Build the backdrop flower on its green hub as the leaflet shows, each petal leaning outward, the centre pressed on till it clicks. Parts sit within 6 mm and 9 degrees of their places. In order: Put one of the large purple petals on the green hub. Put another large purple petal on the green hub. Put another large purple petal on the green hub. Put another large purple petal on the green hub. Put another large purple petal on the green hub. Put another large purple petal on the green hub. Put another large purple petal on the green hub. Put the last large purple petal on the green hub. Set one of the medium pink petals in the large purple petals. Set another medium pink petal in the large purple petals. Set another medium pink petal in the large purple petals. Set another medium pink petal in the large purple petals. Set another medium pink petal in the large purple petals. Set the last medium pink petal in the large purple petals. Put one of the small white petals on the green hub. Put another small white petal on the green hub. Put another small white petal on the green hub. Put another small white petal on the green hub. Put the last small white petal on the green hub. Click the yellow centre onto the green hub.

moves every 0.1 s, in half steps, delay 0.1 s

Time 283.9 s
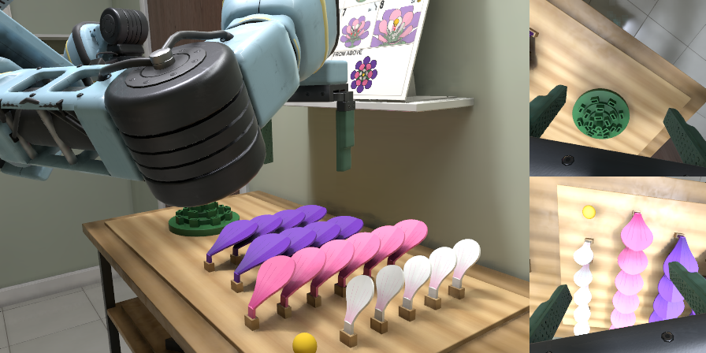C512 R512530401500600500421500562110e486508336 L432529488500600500421500561110e372505527

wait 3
R499502502
R497502501502502501500
R497504503
R497504503502502501500
R494506505501502503500
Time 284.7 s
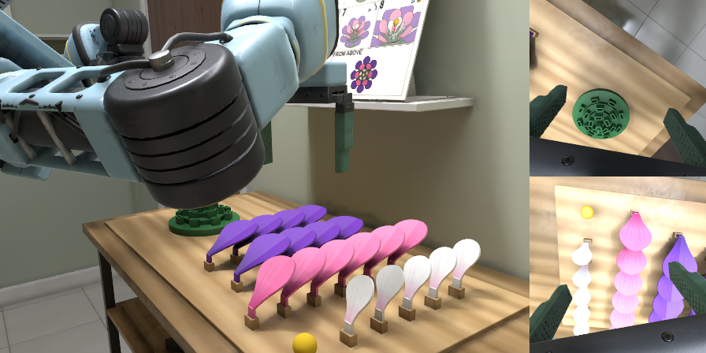C512 R511531401499600501422499562110e486509336 L432529488500600500421500561110e372505527

R492508506501502503500e499510502
R494508506502502501500e501512504
R493508508504504501500e501514504
R491508510503504503500e500510500
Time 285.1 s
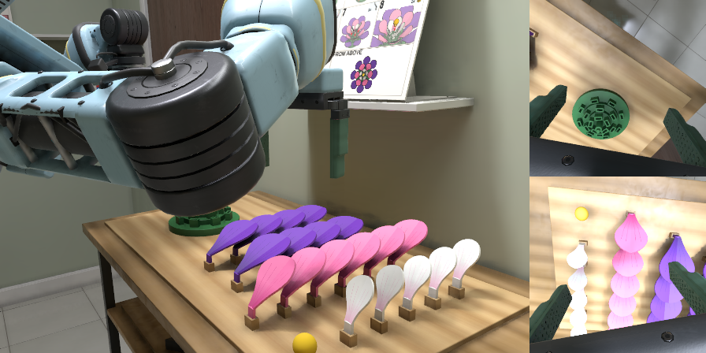C512 R510532403498600502423497564110e486510337 L432529488500600500421500561110e372505527

R490510512503504503500e500510500
R490510514503502503500e501512503
R486510517505502504500e501514503
R486512519505504504500e503516509
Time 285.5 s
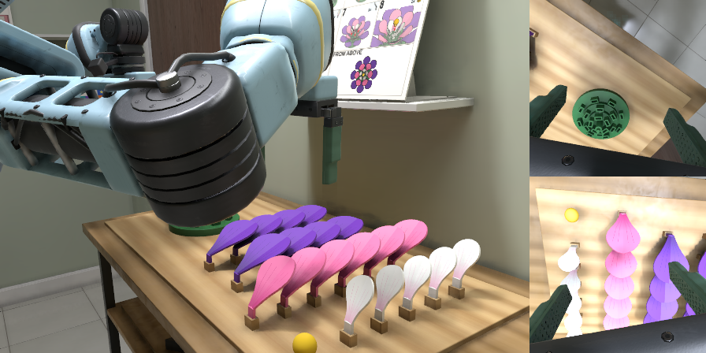C512 R508534405496600504425494565110e487513337 L432529488500600500421500561110e372505527

R483512520503502503500e504516508
R483510522505502504500e504514508
R482512524505502506500e505516510
R481508528505502504500e507514513
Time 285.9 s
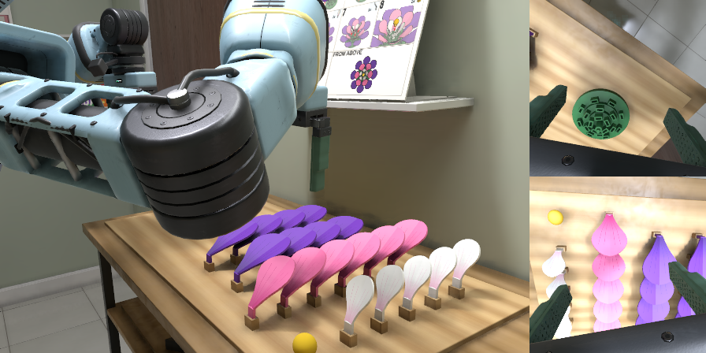C512 R504537410494599508426490567110e487516339 L432530488500600500421500561110e372505527

R479508529505500504500e507514513
R477510528505500504500e507516517
R476508530505500504500e509516519
R475506534505500504500e511512524
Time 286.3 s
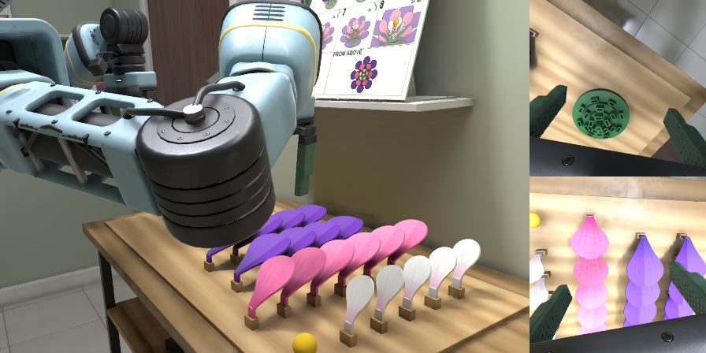C512 R499539416491599512427485567110e489519342 L432529488500600500421500561110e372505527

R472504535503498503500e512508523
R472502535503498503500e512508523
R470502535503498503500e513508527
R471502533503496503500e513504527
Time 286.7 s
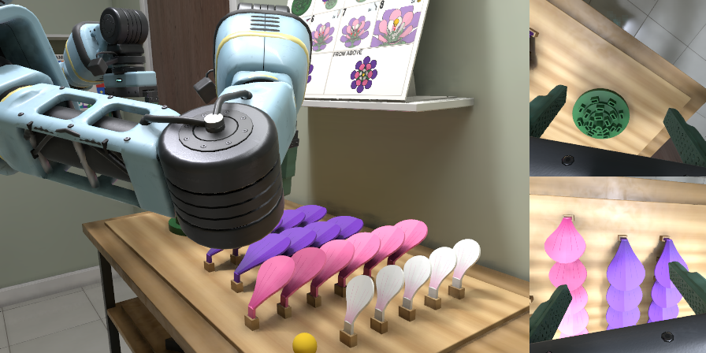C512 R493540423488598514427482566110e492521347 L432529488500600501421500561110e372505527

R471498533e513500525
R469498532502496501500e513496525
R468496530e513492527
R468496530500496500500e513492525
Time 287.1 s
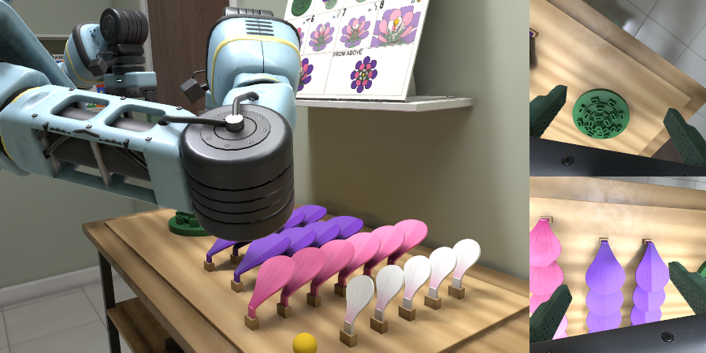C512 R487540431487598515425480563110e495521353 L432529488500600500421500561110e372505527

R470496529501496498500e513488527
R471496525501496498500e511486524
R471494520499496497500e511484524
R471494518499496497500e511482526
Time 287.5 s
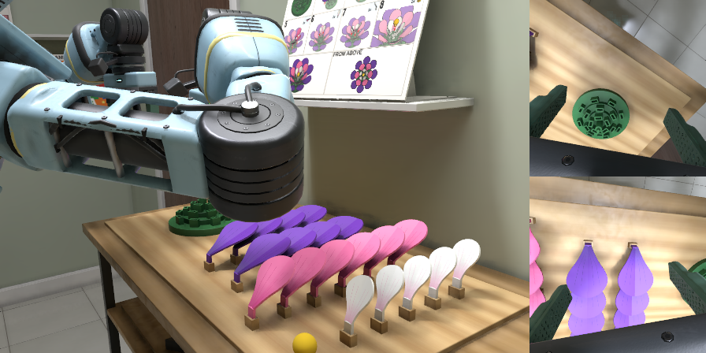C512 R480539437488598515423481561110e497518360 L432529488500600500421500561110e372505527

R474496517499498496500e509480526
R476496516497498495500e509478524
R479494512497498495500e507474523
R481496509497498495500e506474514
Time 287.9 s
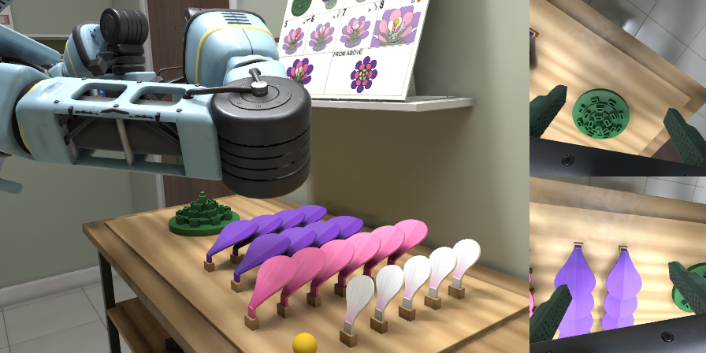C512 R474538441491599513421485560110e500514366 L432529488500600500421500561110e372505527

R481496507497498495500e505476516
R483496507497500495500e505478516
R486498504497500495500e502474513
R489498503497500495500e502478513
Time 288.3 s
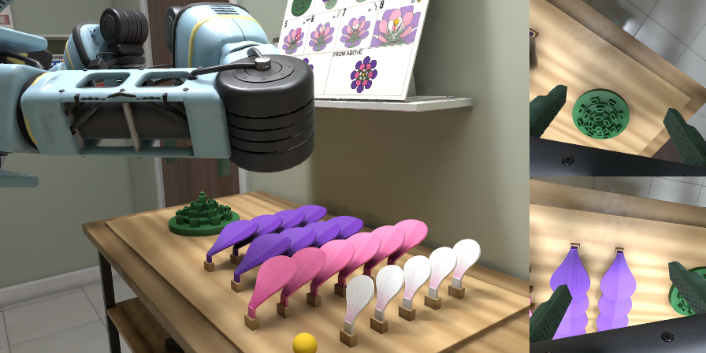C512 R470537442495599510420490560110e501509370 L432529488500600500421500561110e372505527

R489498501497500495500e501476511
R492498500497500495500e501480511
R494496500497500495500e501480511
R494500498497500495500e500482508
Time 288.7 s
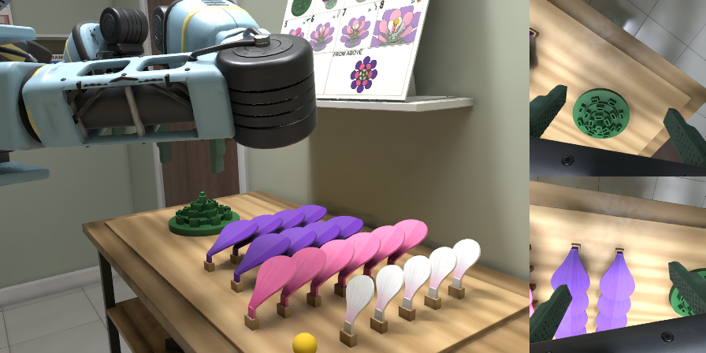C512 R468536443499600508420494560110e501504372 L433529488500600501421500561110e372505527

R496496501499502496500e499478504
R496500499499502497500e499484504
R497500497497500497500e501490504
Re501492504
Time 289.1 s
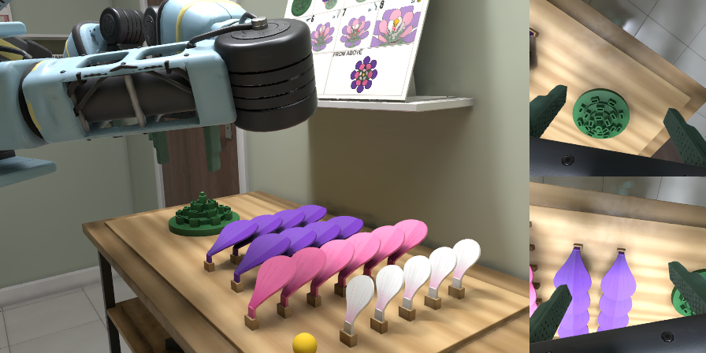C512 R467536442503600507420498561110e501500373 L432529488500600500421500561110e372505527

hold
R500500500501502498500
R500500500
R500500500500500500500
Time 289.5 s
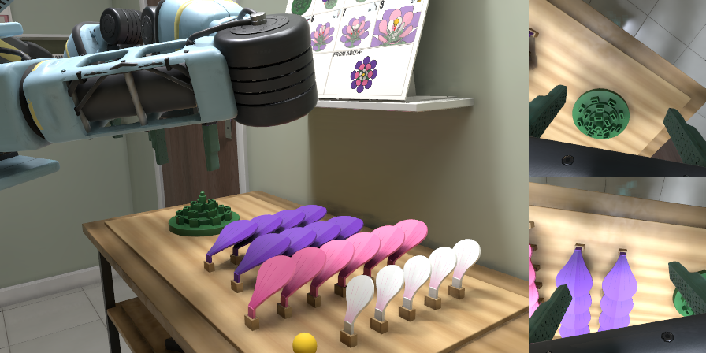C512 R466536442504600506421500561110e501499374 L432529488500600500421500561110e372505527

hold
R500500500
hold
B501501498
B506506492
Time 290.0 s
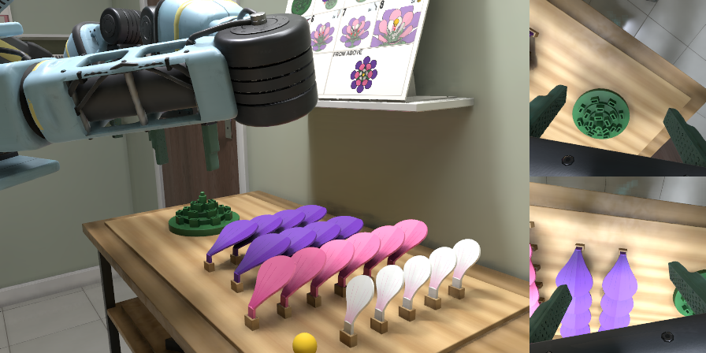C512 R466536442504600506421500561110e501499374 L432529488500600500421500561110e372505527

B514512483
B522518474
B528524466
B533528460
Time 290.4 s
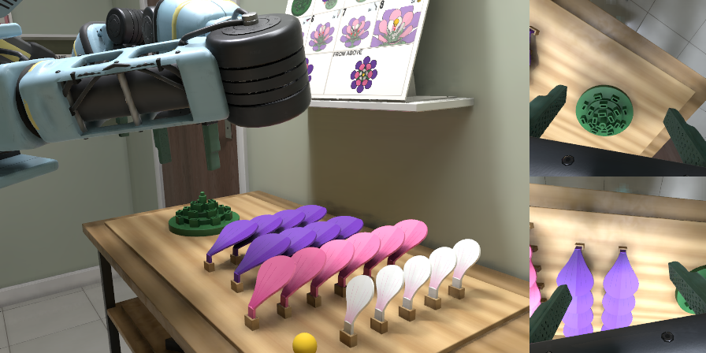C512 R467536444504600506424500565110e499499374 L436529491500600501424500565110e378505533

B537530456
B539531453
B539531453
B536530456
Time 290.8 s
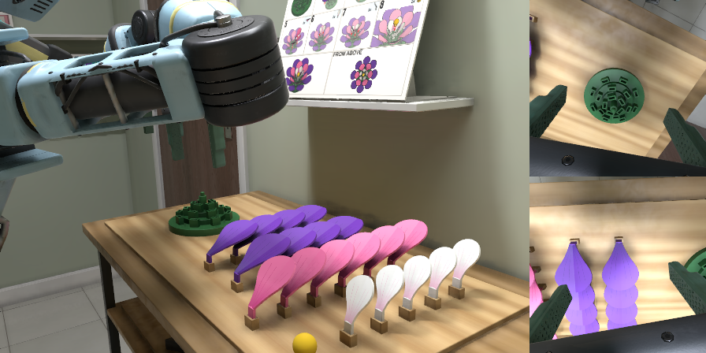C512 R471536450505600505433500574110e493499376 L446529501500600501433500574110e394505550

B533527460
B528524465
B522519473
B515513481
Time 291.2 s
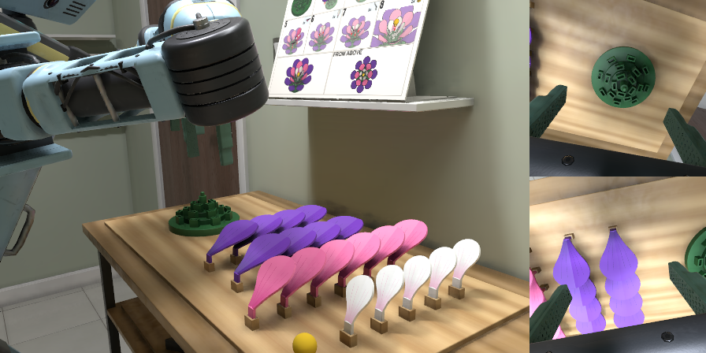C512 R475536455506600504443500582110e487499379 L456529509500600500443500582110e411505564

B507506490
hold
hold
hold
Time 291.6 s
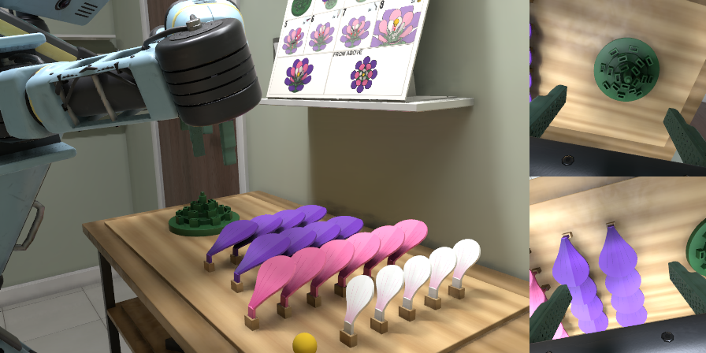C512 R476536456506600504446500584110e486499380 L460529511500600500446500584110e416505567

hold
hold
hold
R499500502500500500482 L497500501500502500500
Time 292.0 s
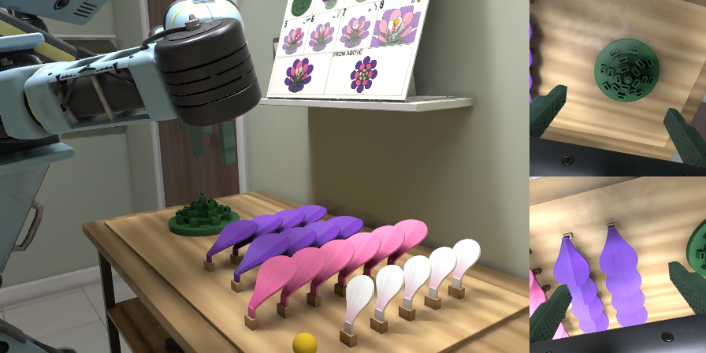C512 R476536456506600504446500584110e486499379 L460529511500600500446500584110e416505567

R504500514504500495500 L493502510501508498500e491490514
R507500525505500489500 L484502524502520494500e476476537
R506500533506500487500 L467504544504538487500e453462565
R506504533507502490500 L453508565505554483500e427456588
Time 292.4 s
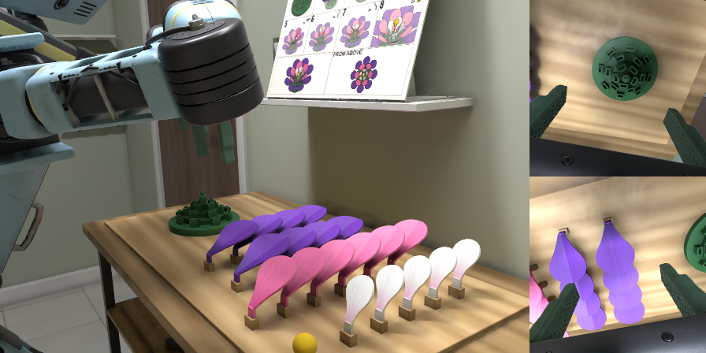C512 R477536459510599506446500584092e487498381 L458530513502600501452500588110e414503571

R504522520506500494500 L442508578504566480500e402460600
R502542507 L439508582503572478500e390494598
R500560500 L438510579498572479500e379532593
R500570500 L435512581496574480500e366544582
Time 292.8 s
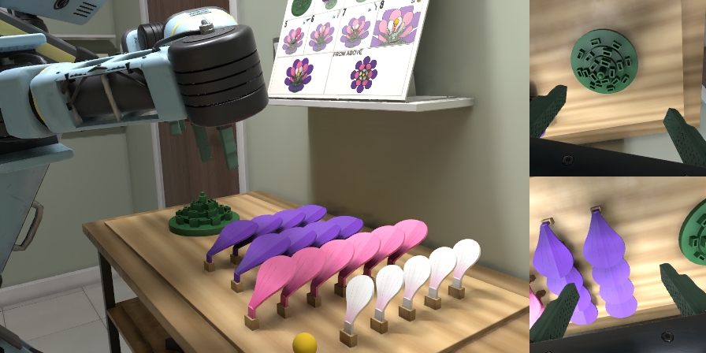C512 R478541463515598510446500584092e488500384 L446532529518598499498501600110e394496591

R500560500 L436510579494572479500e358548565
R498542499 L437510575491570481500e358554546
R498522499 L439508569488566484500e361544530
R500510500 L443510564487562488500
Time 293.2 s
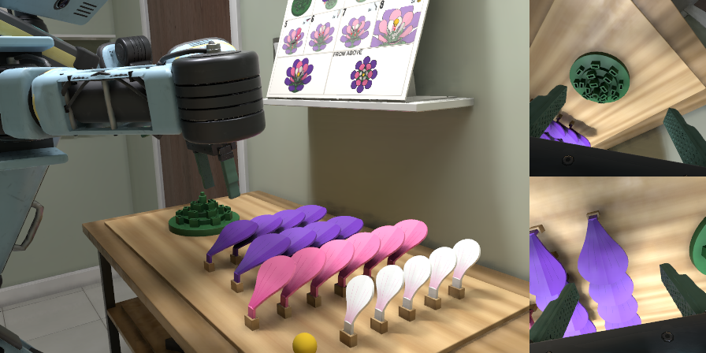C512 R478554463515598510446500584092e488506383 L432534546529594481552502586110e362507606

L456506549490548491500
L472504529495530494500
R501500498 L488502513499514497500
hold
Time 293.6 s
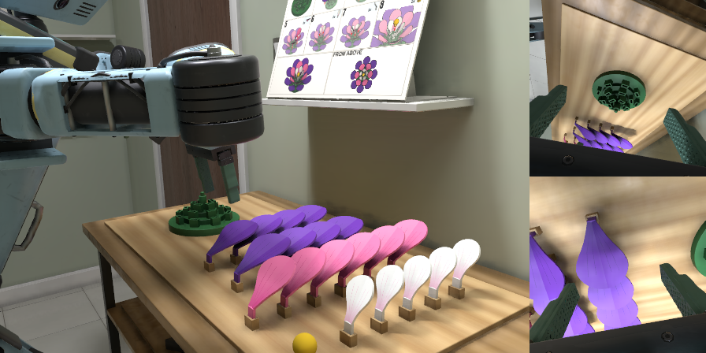C512 R477555463515598510446500584092e488506383 L422535557526590464579502562110e342512608

hold
R514500496
R530500492
R538500491 L500500500
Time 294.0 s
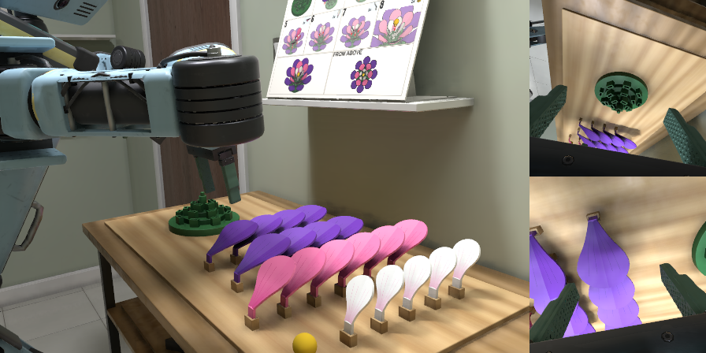C512 R479555463515598510446500584092e487506382 L421535557525589463580502561110e341512608

R538504491498502499500
R525518493
R509536497
R501554498
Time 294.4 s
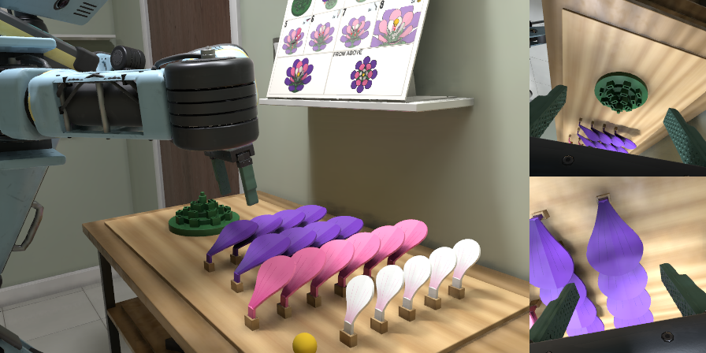C512 R486557461515598509447500585092e486507379 L421535557525590463579502561110e341512608

R500566500
R500560500
R500544500
R498524499
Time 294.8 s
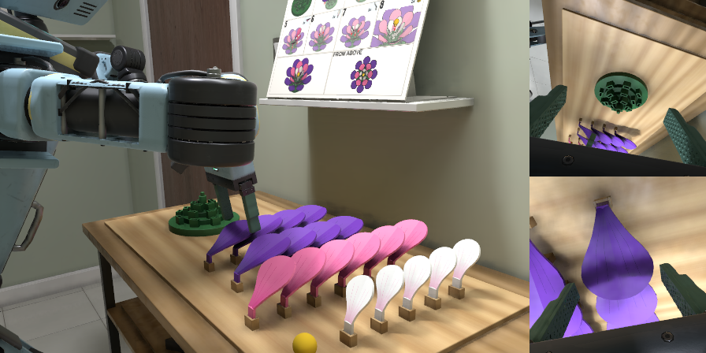C512 R486570461515598509447501585092e485512379 L421535557525590463579502561110e341512608

hold
hold
hold
R502500501500500500460
R500500500500500500460
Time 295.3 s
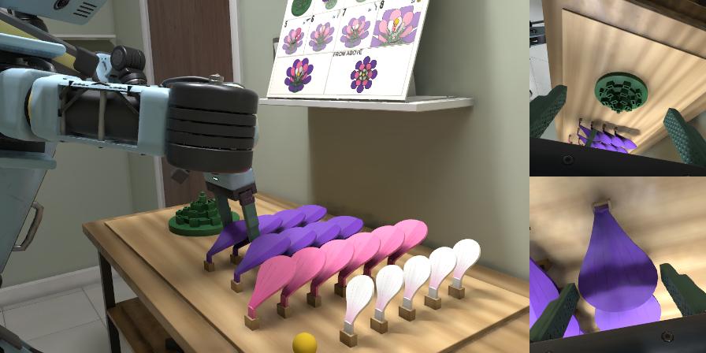C512 R486573461515598509447501585092e485514379 L421535557525590463579502561110e341512608

R500500500500500500460
R500500500500500500490
R500488500500500500490
R500468500500500500490e501482496
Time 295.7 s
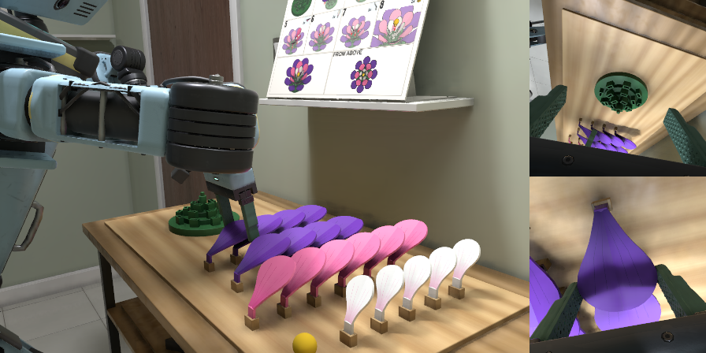C512 R486573461515598509447501585082e485514379 L421535557525590463579502561110e341512608

R500444508e506472506
R500424521501500498500
R498422546503500497500
R499440577506500495500
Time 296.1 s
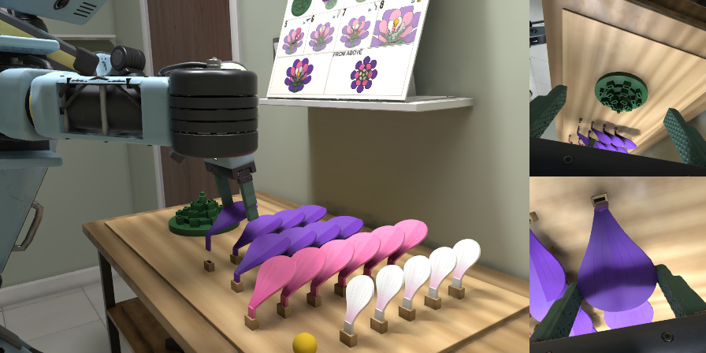C512 R486561463516598510447500585082e487509381 L421535557525590463579502561110e341512608

R502462603507500492500
R500484621509500490500e533494617
R499496632511500491500e525492616
R500498636514498490500
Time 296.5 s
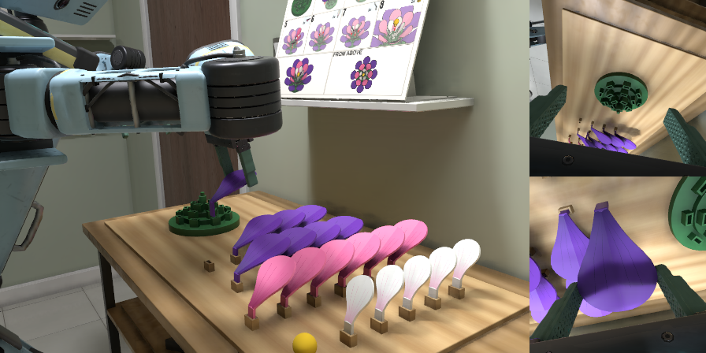C512 R486552484521597514447499585082e494506402 L421535557525590463579502561110e341512608

R500498634514498490500
R499502634512498489500
R501500626512500489500
R501500613511500491500e482498591
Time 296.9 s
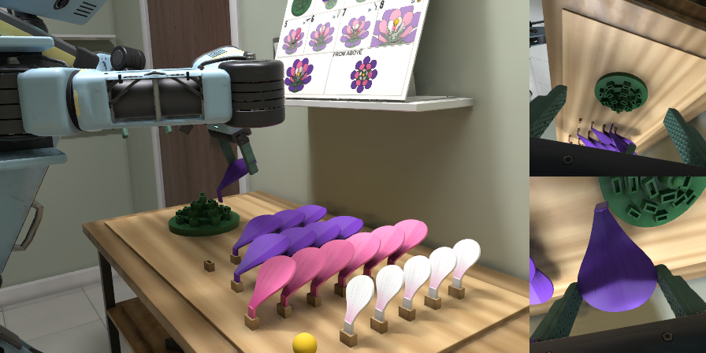C512 R486552514528593523446496584082e495506429 L421535557525590463579502561110e341512608

R500504588509498492500
R501510557506498494500
R501520530
R503526511
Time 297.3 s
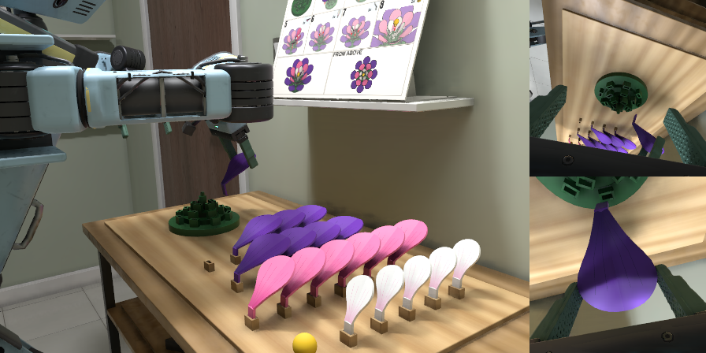C512 R485552534533590528445494583082e491507445 L421535557525590463579502561110e341511608

R501528503
R500524500
R501514498
R501506498
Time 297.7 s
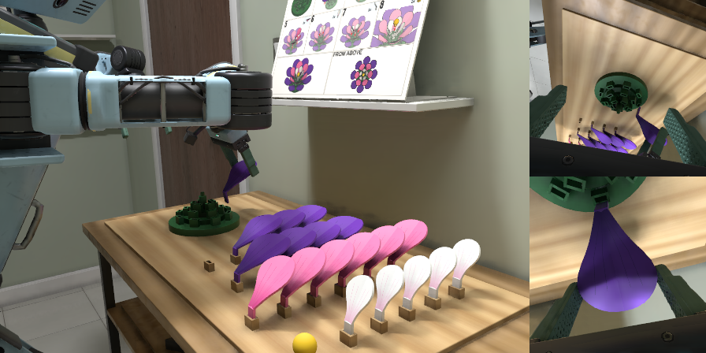C512 R485558535533590529445494583082e491510446 L421535557525590463579502561110e341511608

hold
hold
R500506500502500501500
R498512499501500503500
R499512497
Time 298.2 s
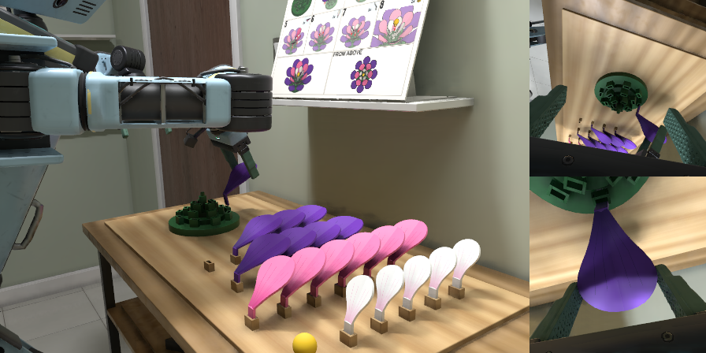C512 R486559535533590529445493583082e491511445 L421535557525590463579502561110e341511608

R501508496499500502500
R505514504489500507500
R509524511476502516500
R512534514471500518500
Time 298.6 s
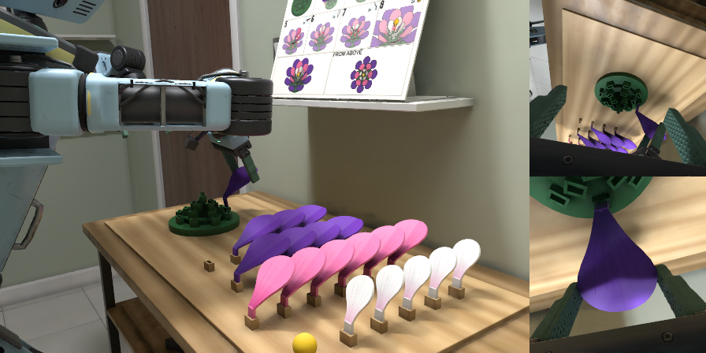C512 R486562535530592527445494584082e491512446 L421535557525590463579502561110e341511608

R510536514476500518500
R506522506486500510500
R501506503497500503500
hold
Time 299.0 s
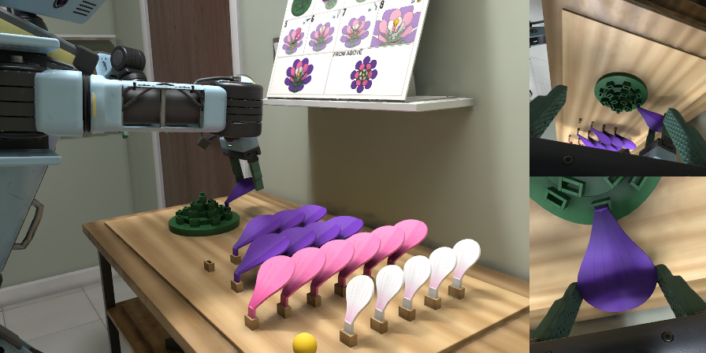C512 R488568538519598510446502584082e486514455 L421535557525590463579502561110e341511608

R500500500
R500500500500500500514
R500500500500500500510
hold
